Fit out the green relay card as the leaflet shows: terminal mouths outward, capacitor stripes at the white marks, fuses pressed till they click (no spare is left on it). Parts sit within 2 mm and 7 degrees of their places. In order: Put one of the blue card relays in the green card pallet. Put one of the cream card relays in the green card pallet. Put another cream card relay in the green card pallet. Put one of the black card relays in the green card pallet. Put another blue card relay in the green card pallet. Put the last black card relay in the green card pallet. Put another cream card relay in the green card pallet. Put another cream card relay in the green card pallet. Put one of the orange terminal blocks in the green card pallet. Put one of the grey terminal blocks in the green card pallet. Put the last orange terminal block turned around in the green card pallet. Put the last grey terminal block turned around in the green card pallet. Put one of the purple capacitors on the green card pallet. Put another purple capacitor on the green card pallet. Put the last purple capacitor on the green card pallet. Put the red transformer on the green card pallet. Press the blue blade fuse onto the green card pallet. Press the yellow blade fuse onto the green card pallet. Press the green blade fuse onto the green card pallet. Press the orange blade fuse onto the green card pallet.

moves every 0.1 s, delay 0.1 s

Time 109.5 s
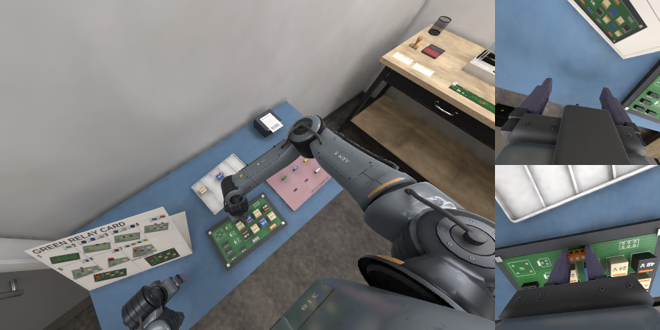C564 R492715289501600500582500558030e543605323 L434698219500600500567500574094e485647146

R501501500500500500510
R501501500500500500508
hold
hold
hold
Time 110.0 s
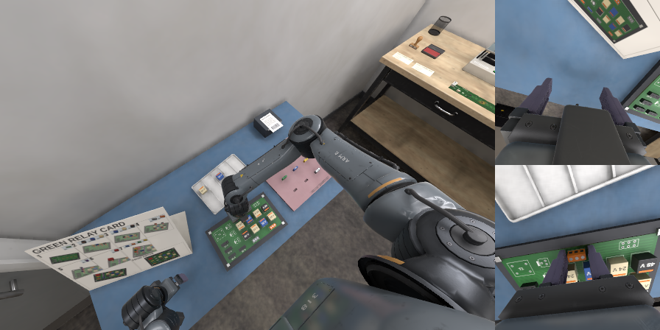C564 R492715289501600500582500558040e543605323 L434698219500600500567500574094e485647146

hold
hold
hold
R500494500
R500487500500501500500
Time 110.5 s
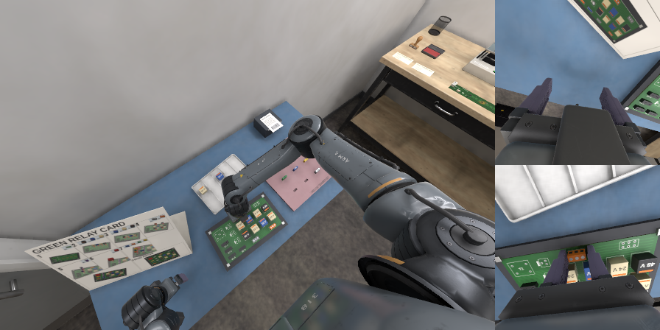C564 R492714288501600500582500558038e543604323 L434698219500600500567500574094e485647146

R505477504500505500500
R512471508500511500500
R529479517500525500500
R544491525500538500508
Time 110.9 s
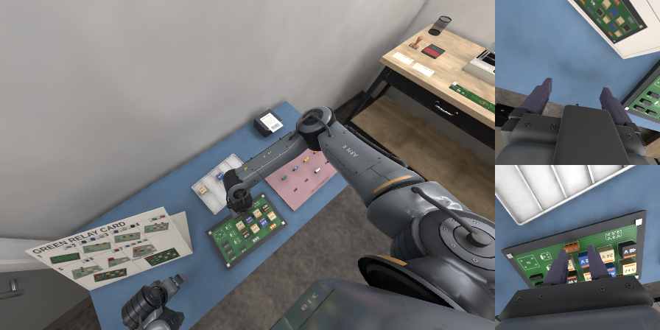C564 R498704293500600500592500539038e553599328 L433698219500600500567500574094e485647146

R552498528500544499500
R551500529500546500500e560491503
R550501529500546500500
R551500530500546500500
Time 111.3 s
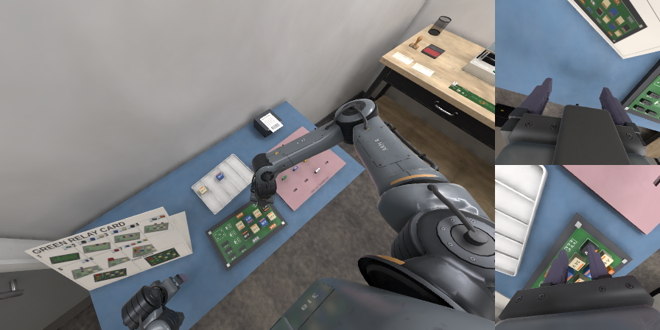C564 R521703306500600500596500471046e580596329 L433698219500600500567500574094e485647146

R552500529500545500500
R552500529500545500500
R551500530500545500500
R551500530500545499500
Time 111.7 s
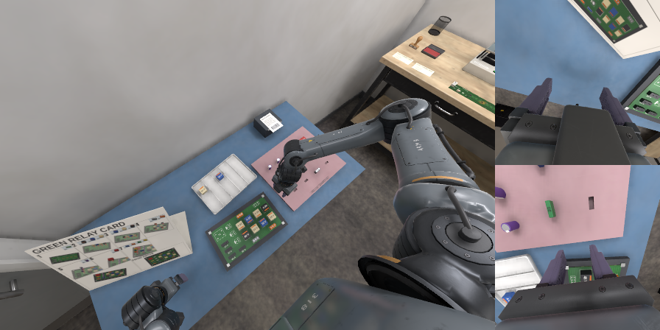C564 R544703319500600500554500416046e604590324 L434698219500600500567500574094e485647146

R551500530500545499500
R550500529500545500500
R551500529501546500500
R551500530501545500500
